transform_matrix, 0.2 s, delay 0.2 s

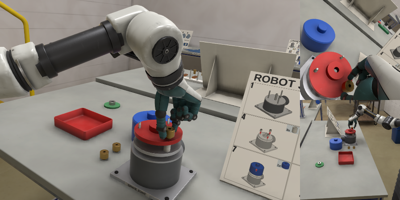R 499 -662 153, -1 0 -100, 100 0 -1, 17, tips 15 25 124, 15 70 125, 6 43 72, -10 40 62, -21 38 56. Base. Camera 79 -900 387, 77 54 -33, 60 -80 8
matrix: -0.002 1.000 -0.014 0.499 1.000 0.002 -0.002 -0.662 -0.002 -0.014 -1.000 0.153; gripper: 0.017; thumb: 0.015 0.025 0.124; index: 0.015 0.070 0.125; middle: 0.006 0.043 0.072; ring: -0.010 0.040 0.062; little: -0.021 0.038 0.056
base: 0.000 0.000 0.000

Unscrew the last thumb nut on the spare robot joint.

matrix: 0.573 0.820 -0.010 0.497 0.820 -0.573 -0.006 -0.661 -0.010 -0.005 -1.000 0.152; gripper: 0.018; thumb: 0.015 0.023 0.124; index: 0.015 0.069 0.125; middle: 0.006 0.043 0.074; ring: -0.010 0.040 0.065; little: -0.021 0.038 0.058
